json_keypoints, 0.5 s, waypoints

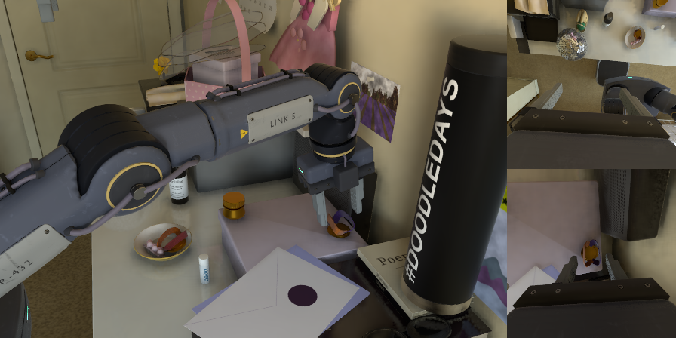R 700 -17 121, 20 6 -98, 98 0 20, 54. L 281 348 410, 0 0 -100, 0 -100 0, 110. Camera 369 -568 539, 27 84 -48, 95 -31 0
{"right": {"points": [675.8, -24.0, 238.0, 664.2, -16.9, 113.3, 736.1, -16.8, 128.2]}, "left": {"points": [281.3, 348.6, 530.1, 281.1, 283.4, 410.2, 281.1, 413.4, 410.1]}}

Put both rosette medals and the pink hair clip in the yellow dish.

{"right": {"points": [679.9, -23.0, 220.1, 668.0, -16.1, 95.3, 739.9, -15.9, 110.1]}, "left": {"points": [280.9, 348.6, 530.2, 280.7, 283.5, 410.3, 280.6, 413.5, 410.2]}}
